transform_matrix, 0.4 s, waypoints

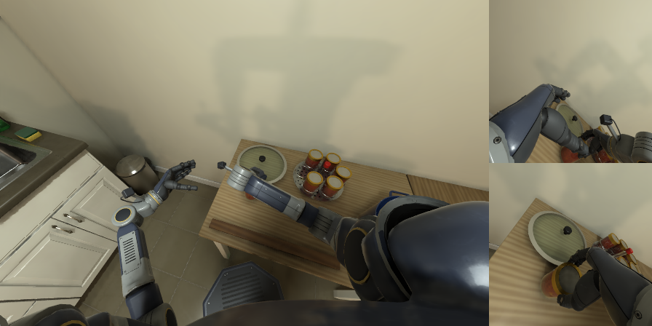R 465 -137 101, -1 2 -100, 69 -73 -2, 63, tips 15 8 124, 24 86 125, 6 87 125, -10 43 56, -22 41 51. L 479 92 235, 4 -100 -7, -100 -4 0, 96, tips 15 12 123, 21 -106 124, 4 -106 125, -12 -107 122, -27 -102 104. Base. Camera 105 -17 743, 60 -14 -79, -23 -97 0
right matrix: 0.728 0.685 -0.013 0.465 0.685 -0.728 0.016 -0.137 0.001 -0.020 -1.000 0.101; gripper: 0.063; thumb: 0.015 0.008 0.124; index: 0.024 0.086 0.125; middle: 0.006 0.087 0.125; ring: -0.010 0.043 0.056; little: -0.022 0.041 0.051
left matrix: 0.005 -0.999 0.037 0.479 -0.070 -0.038 -0.997 0.092 0.998 0.002 -0.070 0.235; gripper: 0.096; thumb: 0.015 0.012 0.123; index: 0.021 -0.106 0.124; middle: 0.004 -0.106 0.125; ring: -0.012 -0.107 0.122; little: -0.027 -0.102 0.104
base: 0.000 0.000 0.000

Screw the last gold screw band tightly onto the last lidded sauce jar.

right matrix: 0.967 0.254 0.000 0.466 0.254 -0.967 0.023 -0.136 0.006 -0.022 -1.000 0.102; gripper: 0.049; thumb: 0.019 0.045 0.116; index: 0.022 0.067 0.123; middle: 0.006 0.070 0.122; little: -0.021 0.041 0.052
left matrix: 0.005 -0.999 0.037 0.479 -0.071 -0.037 -0.997 0.091 0.997 0.003 -0.071 0.235; thumb: 0.016 0.013 0.123; index: 0.021 -0.107 0.124; little: -0.028 -0.106 0.101
base: 0.000 0.000 0.001
